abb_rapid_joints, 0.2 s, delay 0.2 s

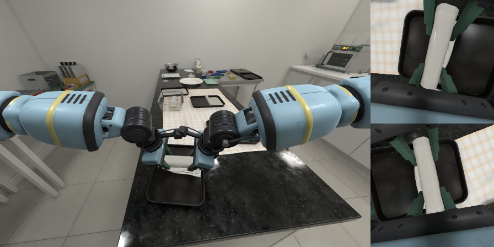R joints 145 24 -120 111 -86 43 -1, 497 -22 36, 24 34 -91, 97 -10 22, 39. L joints 139 30 -113 111 93 -55 -18, 506 65 33, 22 -26 -94, -96 9 -25, 39. Torso joints 389. Base. Head 0 35. Camera 209 0 409, 82 0 -57, 0 -100 0
T_ROB_R: MoveAbsJ [144.5,23.7,-119.8,111.2,-86.1,43.4,-1.4], vmax, fine, tool0;
T_ROB_R: g_MoveTo 39.1;
T_ROB_L: MoveAbsJ [138.7,30.5,-113.1,110.6,92.6,-54.7,-18.0], vmax, fine, tool0;
T_ROB_L: g_MoveTo 39.2;
Set_torso [388.6];
Set_base [0.0,0.0,0.0];
Set_head [0.1,35.1];

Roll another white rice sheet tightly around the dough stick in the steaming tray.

T_ROB_R: MoveAbsJ [145.5,23.0,-121.7,120.7,-115.7,45.8,21.5], vmax, fine, tool0;
T_ROB_R: g_MoveTo 37.2;
T_ROB_L: MoveAbsJ [139.9,32.1,-116.3,121.3,66.5,-52.0,0.7], vmax, fine, tool0;
T_ROB_L: g_MoveTo 37.7;
Set_torso [390.2];
Set_base [-0.2,0.0,0.0];
